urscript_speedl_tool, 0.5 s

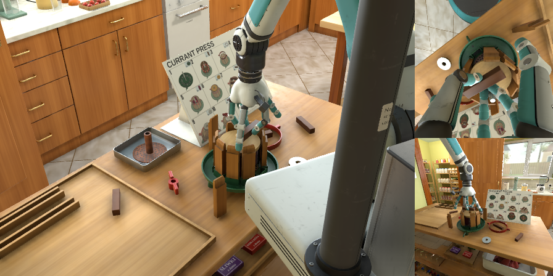R 93 660 1022, 0 100 0, -79 0 61, 17, tips 0 -19 146, 89 -29 145, 9 12 146, -9 12 146, -100 -32 140. Base. Camera 847, -2 56 83, 100 3 0

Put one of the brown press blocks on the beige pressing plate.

speedl(in_tool([0.003, -0.003, 0.061, 0.02, -0.02, -0.02]), a=5)
rq_move(252)
set_thumb([0.000, 0.000, 0.000])
set_index([0.000, 0.000, 0.000])
set_middle([0.000, 0.000, 0.000])
set_ring([0.000, 0.000, 0.000])
set_little([0.000, 0.000, 0.000])
set_base([0.000, 0.000, 0.000])
